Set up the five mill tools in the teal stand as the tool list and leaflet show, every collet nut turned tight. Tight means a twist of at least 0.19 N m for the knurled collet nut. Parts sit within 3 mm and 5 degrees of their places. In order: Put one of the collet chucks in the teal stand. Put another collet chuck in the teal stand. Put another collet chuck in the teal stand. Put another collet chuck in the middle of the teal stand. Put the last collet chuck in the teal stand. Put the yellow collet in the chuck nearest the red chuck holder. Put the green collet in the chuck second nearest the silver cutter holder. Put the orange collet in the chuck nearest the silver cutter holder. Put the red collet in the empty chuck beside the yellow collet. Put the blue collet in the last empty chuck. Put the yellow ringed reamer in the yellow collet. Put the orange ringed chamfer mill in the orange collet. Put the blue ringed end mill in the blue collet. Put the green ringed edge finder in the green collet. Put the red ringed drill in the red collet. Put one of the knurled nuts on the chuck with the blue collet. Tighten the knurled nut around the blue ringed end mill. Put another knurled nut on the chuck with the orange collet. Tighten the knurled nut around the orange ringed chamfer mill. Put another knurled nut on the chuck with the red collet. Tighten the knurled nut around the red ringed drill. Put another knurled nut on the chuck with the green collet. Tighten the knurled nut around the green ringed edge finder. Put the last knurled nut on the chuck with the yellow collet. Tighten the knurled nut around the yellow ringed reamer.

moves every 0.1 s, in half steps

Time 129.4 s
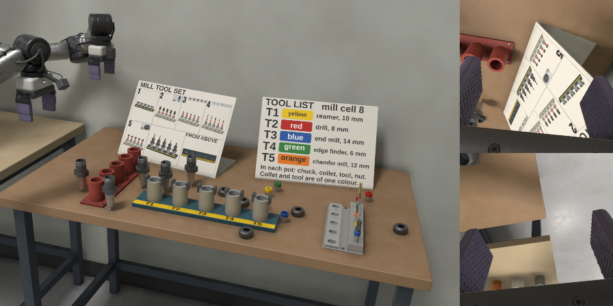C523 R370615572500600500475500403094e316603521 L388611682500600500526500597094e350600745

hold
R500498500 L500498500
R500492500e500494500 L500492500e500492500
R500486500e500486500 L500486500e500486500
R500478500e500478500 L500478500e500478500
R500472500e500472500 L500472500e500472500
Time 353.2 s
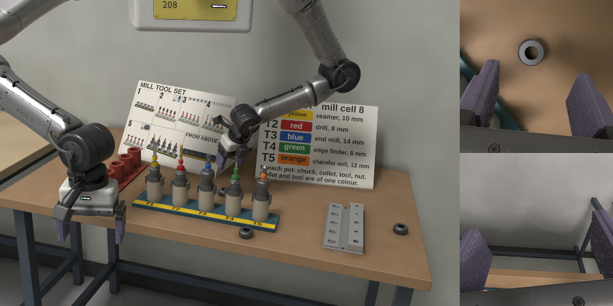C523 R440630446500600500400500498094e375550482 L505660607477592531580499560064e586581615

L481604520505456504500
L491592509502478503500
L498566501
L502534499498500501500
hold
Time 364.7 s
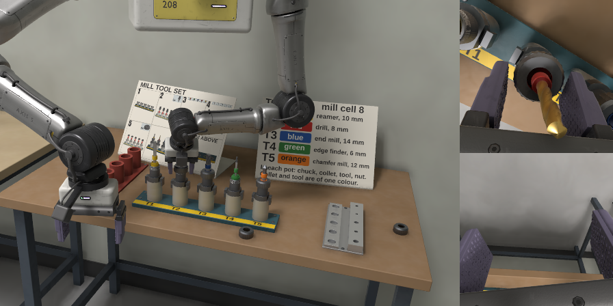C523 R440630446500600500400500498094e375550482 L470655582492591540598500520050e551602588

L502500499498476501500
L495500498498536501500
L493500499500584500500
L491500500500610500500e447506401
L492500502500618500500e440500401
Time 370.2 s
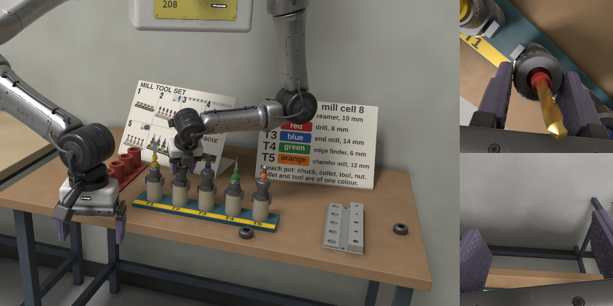C523 R440631446501600500400501498094e375550482 L470655582487591539595500531042e552601592

L496500500500538500500
L493500499500584500500e463510418
L491502500500610500500
L492500502500616500490
L493500504501620502500
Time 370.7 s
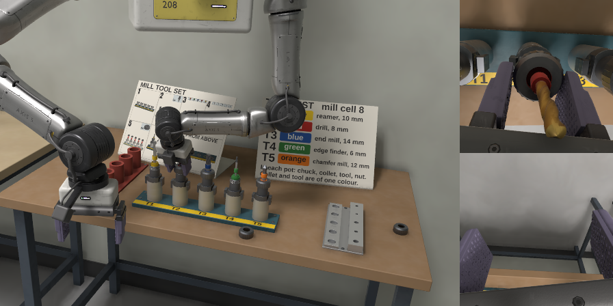C523 R440630446500600500400500498094e375550482 L469655582515591538593499463042e542603575

L494500506501612502514e439490424
L496500505501574502508
L498500501501526502500
L502500499501464502500
L503500498500416500500
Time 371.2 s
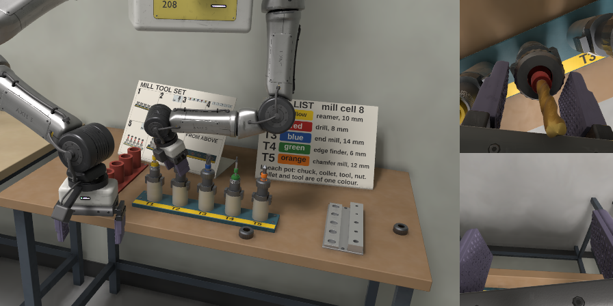C523 R440630446500600500400500498094e375550482 L468655582527592530575500434050e536602566

L508502498500390500500
L506502499500384500500e562502582
L507500501500382500500
L507500501500390500484
L505500502500428500500
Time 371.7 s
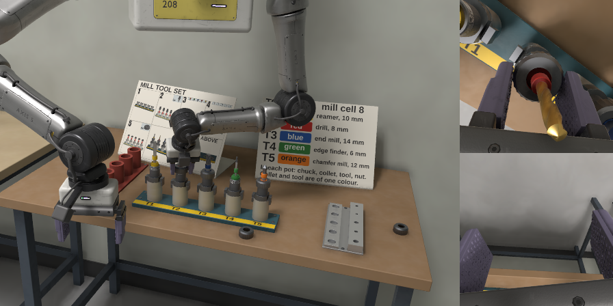C523 R440631446501600500400501498094e375550482 L470655582489591539596500527042e550602589

L502500499498476501500
L497502499498538501500
L493502499498586501500e463508418
L491502500500610500490
L492502502501618502500
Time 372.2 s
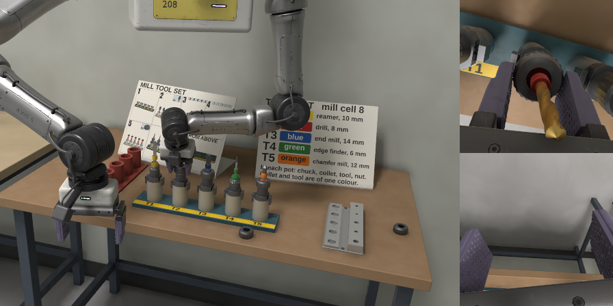C523 R440630446500600500400500498094e375550482 L469655582511591539596500474042e546602579

L493502504501620502500
L493502504501612502514e438492422
L495502503501576502508
L498500501501526502500
L500500500501464502500
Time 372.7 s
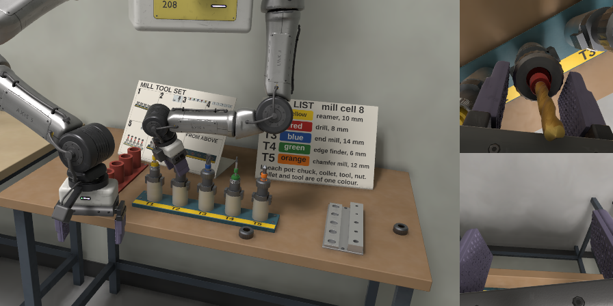C523 R440631446500600500400500498094e375550482 L468655582532591525562500421048e534601564

L503500498500418500500
L508502498500392500500e561506571
L508502498498384501500e564502581
L506500499500382500500e561498592
L505500502500390500484
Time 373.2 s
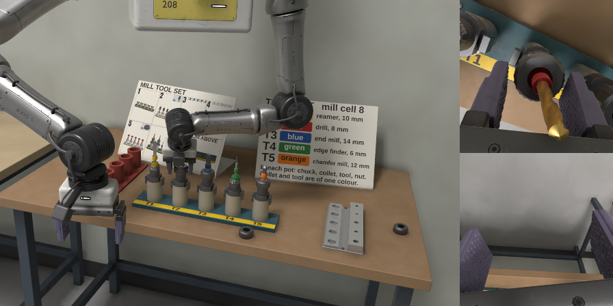C523 R440630446500600500400500498094e375550482 L470655582496591541599500511046e548602583

L505500502500428500500
L500500500498476501500
L496500500498538501500
L491500500498584501500
L491500500500610500490e448506403
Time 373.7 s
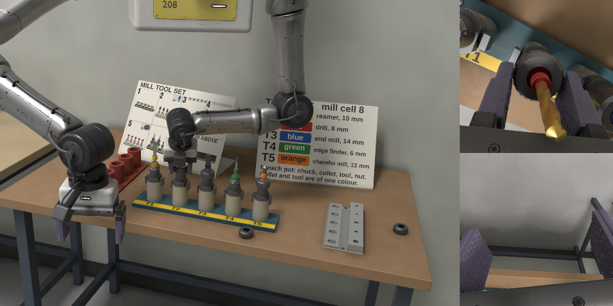C523 R440630446500600500400500498094e375550482 L469655582503592540600500494042e548602585

L492500502501618502500e441500403
L493500504501620502500e437494412
L494500506503610501514e438492427
L496500505502574499508
L499500503500526500500
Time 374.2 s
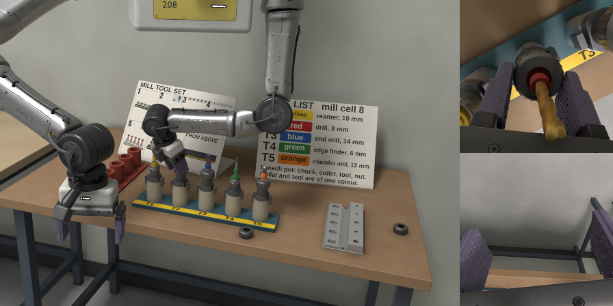C523 R440631446500600500400500498094e375550482 L468655582533591524561499421042e534601564

L502500499501464502500
L503500498501416502500
L506502499500390500500e562506573
L506502499500382500500
L506500499500382500500
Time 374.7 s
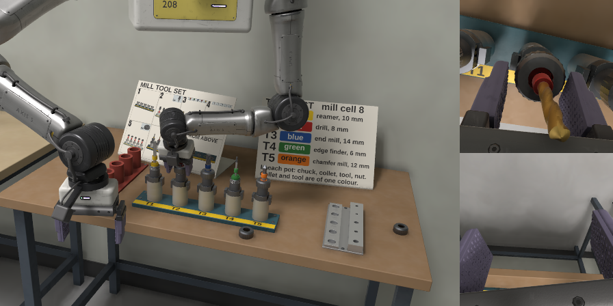C523 R440630446500600500400500498094e375550482 L469655582504591541600500490050e545602578

L509500500500390500485
L505500502498428501500e535492563
L502500499498468501500
hold
L500500500500498500500
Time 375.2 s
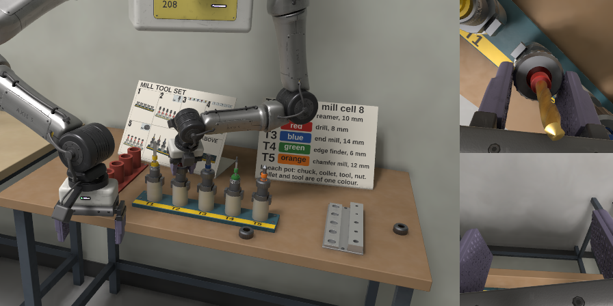C523 R440630446500600500400500498094e375550482 L470655582486591538594500534042e553601592

hold
hold
L498500501
L498500501500500500490
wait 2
L496500500500546500500
L494500501500590500500
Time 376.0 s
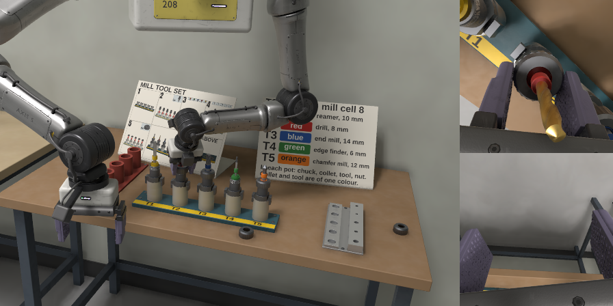C523 R440631446500600500400500498094e375550482 L470655582490592539597501523041e551602589

L491500500502612499500
L492500502500616500500e439500404
L493500504501618502500e436496407
L493500504501612502514e439492424
L495500503500574500509e458492455
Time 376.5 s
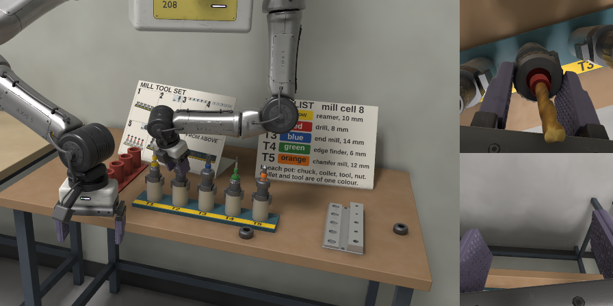C523 R440631446500600500400500498094e375550482 L469655582526591531577500436041e536602566

L498500501500526500500
L501500497501464502500
L503500498501416502500
L509500500500390500500
L506500499500382500500e565504583
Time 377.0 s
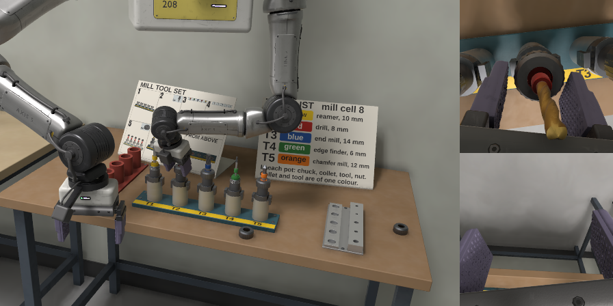C523 R440630446500600500400500498094e375550482 L469655582516591537591500459050e542602574

L506502499500382500500
L508502498500390500484
L506500503500428500500
L503500501498476501500
L495500498498536501500
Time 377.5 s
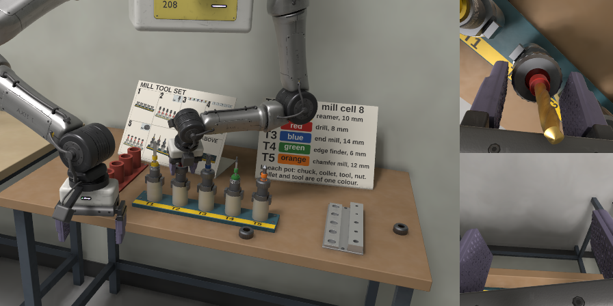C523 R440631446500600500400500498094e375550482 L470655582487591538595500531050e552601592

L492500498500584500500e461508419
L491500500500610500500
L491500500500618500500
L492500502500618500500
L493500504500612500508e438490422
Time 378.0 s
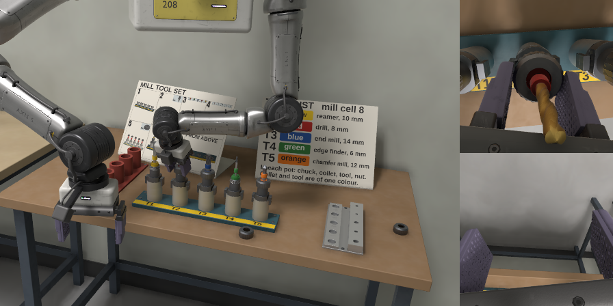C523 R440631446500600500400500498094e375550482 L469655582522592533583500444042e539602571

L495500503500576500500
L498500501501526502500
L502500499501464502500
L505500497502416499500
L506500499502390499500
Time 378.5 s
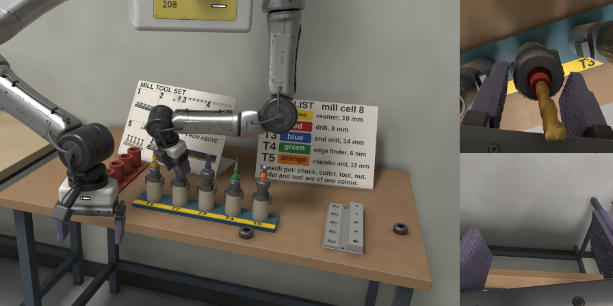C523 R440630446500600500400500498094e375550482 L468655582526592530575500434050e538602569

L506500499500384500500e563504584
L507500501500382500500
L509502500500390500485
L505502502500426500500
L501500502498476501500
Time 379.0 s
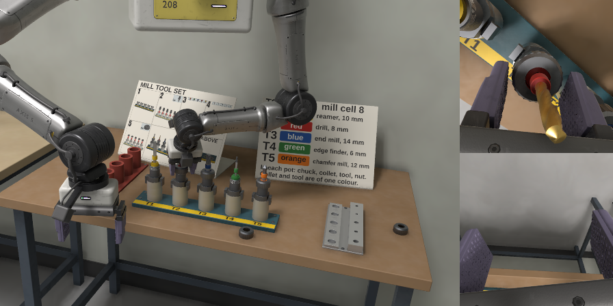C523 R440631446501600500400501498094e375550482 L470655582488591539595500531050e552602592

L495500498498538501500e486504459
L493500499498586501500
L492500498500610500500
L491500500500618500500e437500405
L492500502500618500500e436494410
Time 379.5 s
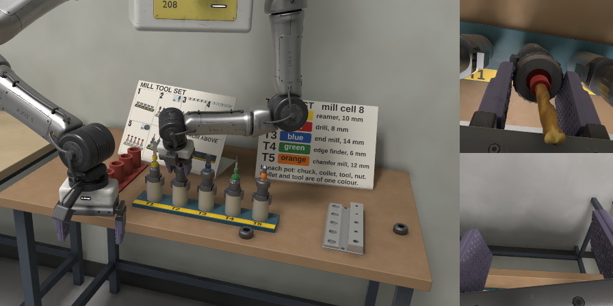C523 R440631446500600500400500498094e375550482 L469655582511591539596500474042e543602575

L492500502500612500514e438492422
L494500501500576500508
L497500499501528502500
L502500499501464502500
L505500497500416500500
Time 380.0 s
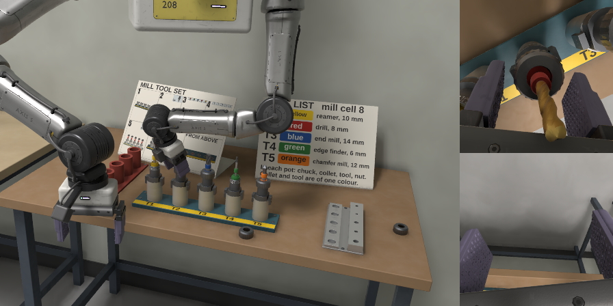C523 R440630446500600500400500498094e375550482 L468655582529592528569500427053e536602566

L508500498500390500500
L506502499500384500500e565502583
L507502501500382500500
L507500501500390500484
L505500502500428500500
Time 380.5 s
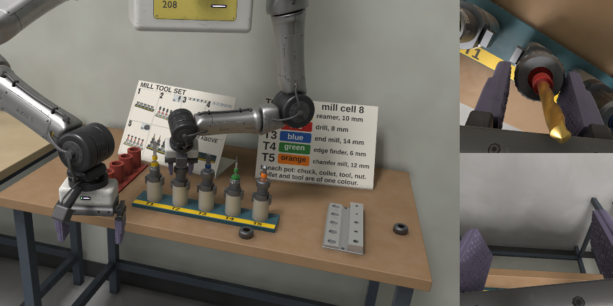C523 R440630446500600500400500498094e375550482 L470655582492591540598500521042e551602588

L501500502498476501500
L496500500500538500500
L491500500500586500500e463508418
L491500500500610500490e448506399
L492500502501616502500e443500406
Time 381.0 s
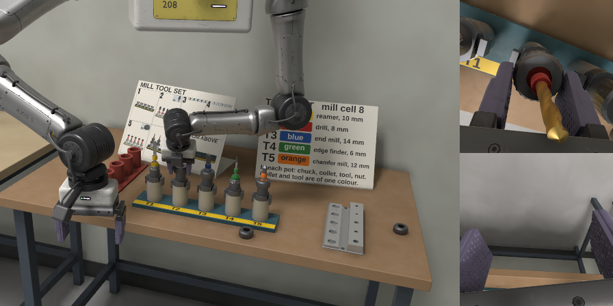C523 R440630446500600500400500498094e375550482 L469655582507592540599499484042e546603579

L493500504501618502500e437494416
L494500506501612502514e438490427
L496500505501574502508
L499500503501526502500
L502500499501464502500
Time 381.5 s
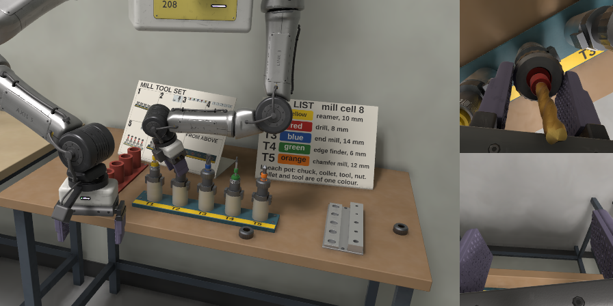C523 R440630446500600500400500498094e375550482 L468655582532591524561500421042e534601564

L503500498501416502500
L508502498500390500500
L506500499500384500500e562504582
L506500499500382500500
L507500501500390500485
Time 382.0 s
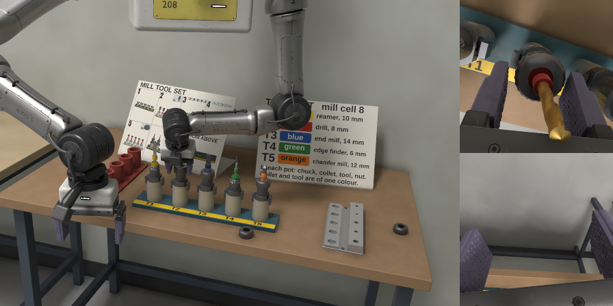C523 R440630446500600500400500498094e375550482 L469655582500591541600500501050e548602583

L505502502500428500500
L501500502498476501500
L496500500498536501500
L493502499500584500500e463508418
L491502500500610500490
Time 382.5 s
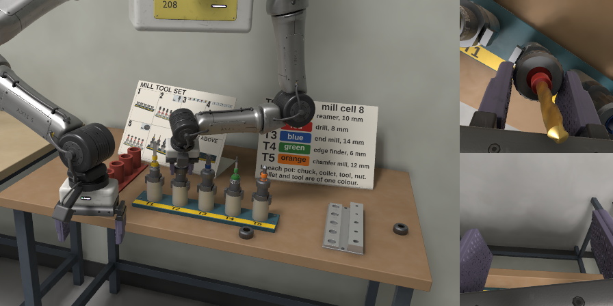C523 R440631446500600500400500498094e375550482 L470655582499592540600500505042e549602584

L492500502501618502500
L494500506501618502500
L494500506501612502514e439490424
L496500505501574502508
L499500503501532502500
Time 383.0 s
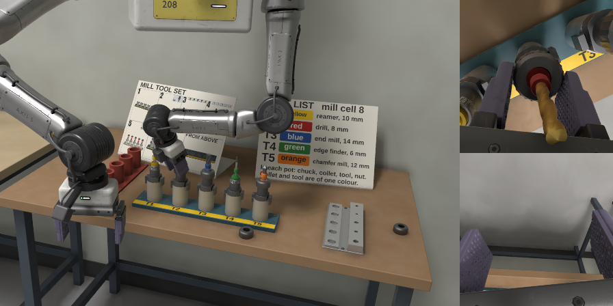C523 R440630446500600500400500498094e375550482 L468655582532592525562500421042e534601564

hold
hold
L499500498500500500500
hold
hold
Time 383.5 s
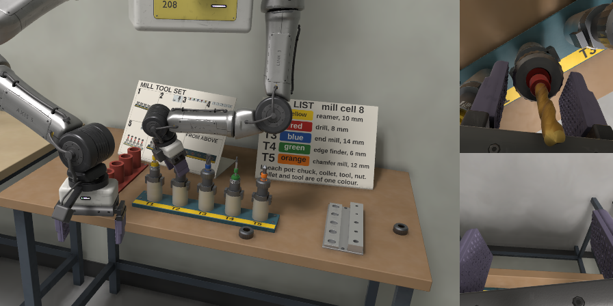C523 R440630446500600500400500498094e375550482 L468655582533592524559500419050e534601564

hold
L502500499500454500500
L503500498500410500500
L509502500502388499500
L508502498500384500500e564502581
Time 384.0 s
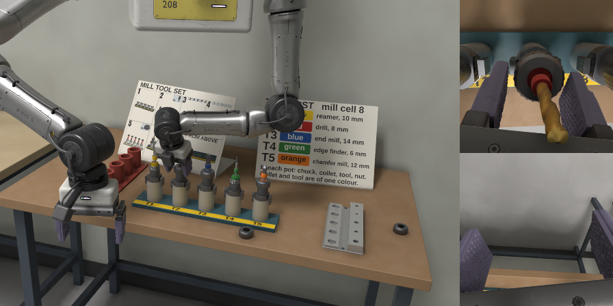C523 R440630446500600500400500498094e375550482 L469655582516591537591500459050e542602574

L506500499500382500500e563498588
L507500501500388500485
L505500502500426500500
L501500502498476501500
L495500498498538501500
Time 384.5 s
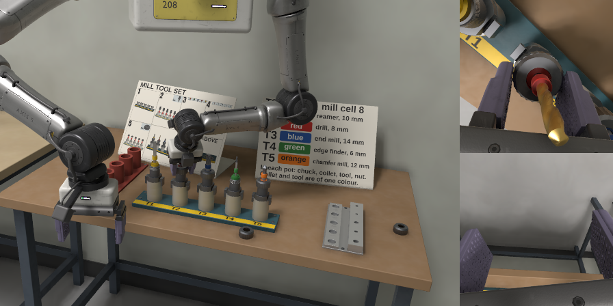C523 R440630446500600500400500498094e375550482 L470655582488591539596500529042e552602591

L493500499500586500500
L491500500500610500500e447504401
L492500502501618502500e441498403
L493500504501620502490e437494412
L493500504501612502514e438492427
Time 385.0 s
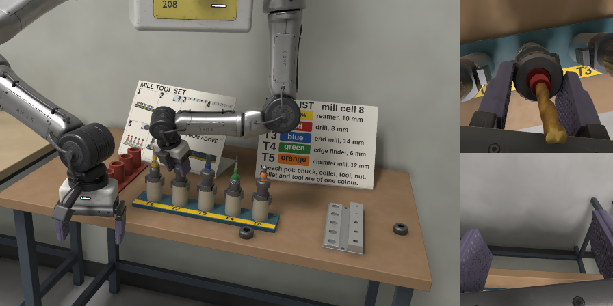C523 R440630446500600500400500498094e375550482 L469655582523591534583500444042e539602570

L495500503501574502508e458494455
L498500501501526502500
L500500500501466502500
L503500496500416500500
L508502498500390500500
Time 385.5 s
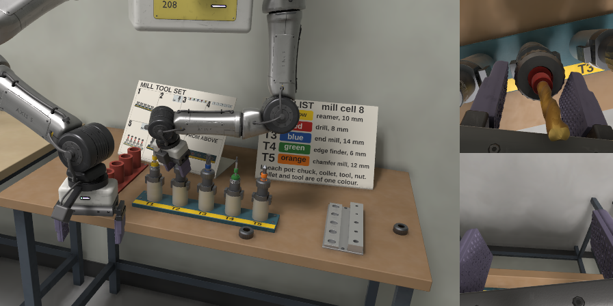C523 R440630446500600500400500498094e375550482 L468655582524591533581500441050e538602569

L508502498500384500500e565502583
L507500501500384500500e563496588
L507500501500390500484
L505500502500426500500
L501500502498474501500
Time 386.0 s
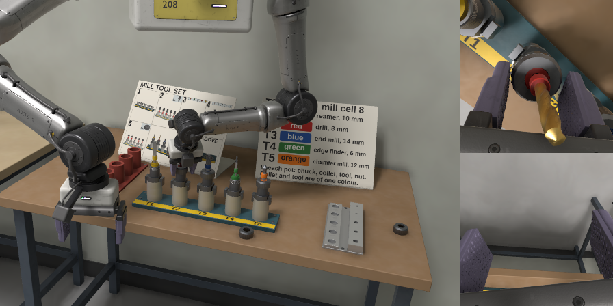C523 R440631446501600500400501498094e375550482 L470655582487591539595500533043e552601591

L495500498498536501500
L493502499498586501500
L491502500500612500500e446506400
L492502502500618500500e440500401
L493502504501620502490e437496412
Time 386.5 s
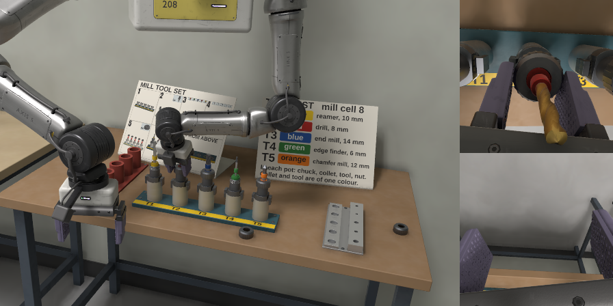C523 R440630446500600500400500498094e375550482 L469655582519591536589500453041e542602574

L493502504501612502514e438492427
L495502503500574500509
L498500501500526500500
L502500499501466502500
L503500498501416502500
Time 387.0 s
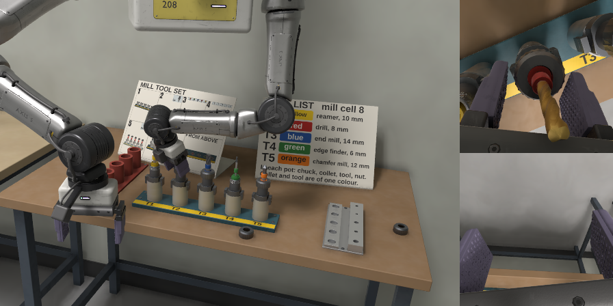C523 R440630446500600500400500498094e375550482 L468655582527591530575500434050e535602566

L508502498500390500500
L508500498500384500500e564502581
L509500500500382500500e563496588
L507500501500390500484e555492593
L504500503500428500500
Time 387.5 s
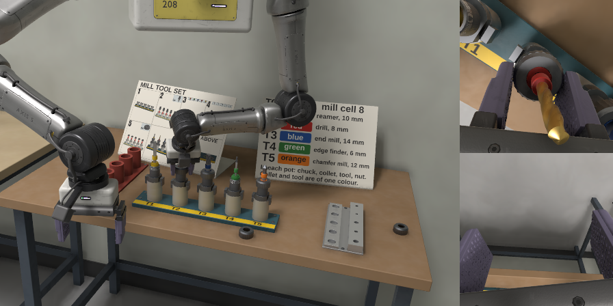C523 R440631446501600500400501498094e375550482 L470655582489591539596500528041e551602588

L500500500498476501500
L496500500498538501500
L494500501498584501500
L491502500500610500490e446506404
L492502502500616500500e439500404
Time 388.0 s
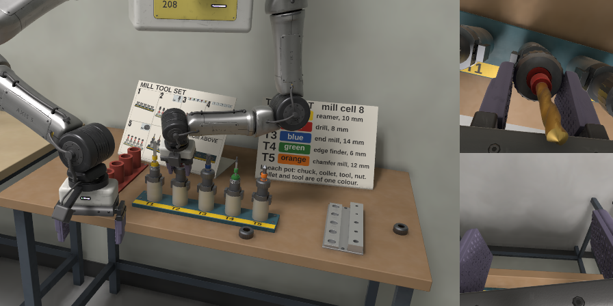C523 R440630446500600500400500498094e375550482 L469655582511592539597500474041e546602579

L493500504501620502500e434496411
L493500504501614502514e437492425
L495500503501578502508
L498500501500528500500
L503500501500466500500
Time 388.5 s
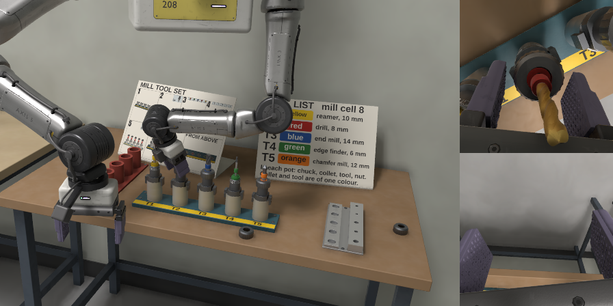C523 R440630446500600500400500498094e375550482 L468655582531591526564500423055e534601564

L503500498501418502500
L508502498500392500500e562506570
L508502498500384500500e564502581
L506500499500382500500e561498592
L507500501500390500485
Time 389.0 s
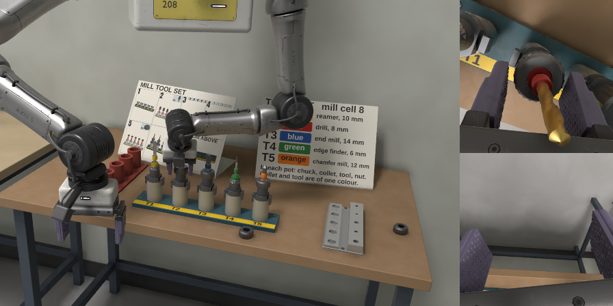C523 R440630446500600500400500498094e375550482 L470655582496591541599500511045e548602583

L504500500500428500500
L500500500498474501500
L497500499498532501500
L494500501498576501500
L493502499500598500490e453506412
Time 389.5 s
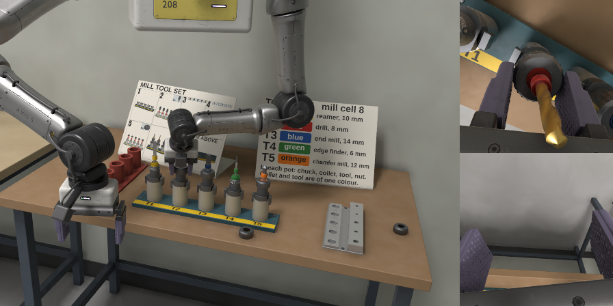C523 R440630446500600500400500498094e375550482 L470655582500592540600500499041e549602585

L494500501500598500500
L495500498500568500500
L497500499500532500500
L498500501
hold
